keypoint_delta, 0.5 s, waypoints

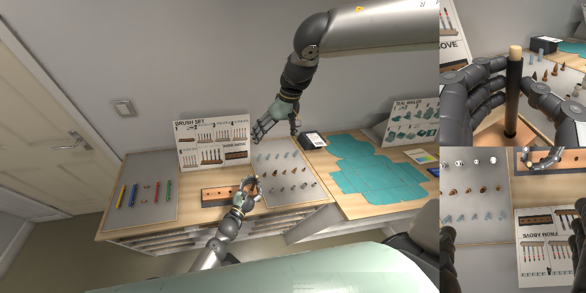R 202 373 394, 0 100 0, -99 0 -14, 126, tips 0 -75 145, 23 74 147, 0 74 147, -23 74 147. L 159 616 329, 55 0 83, 83 3 -55, 12, tips 0 16 144, 23 -14 147, 0 -14 146, -23 -13 146. Base. Head -8 48. Camera 750, 0 75 67, 100 0 0

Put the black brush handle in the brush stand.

L500511500490499508510500494t500486494i500508497m500509497r500508497 B500500500
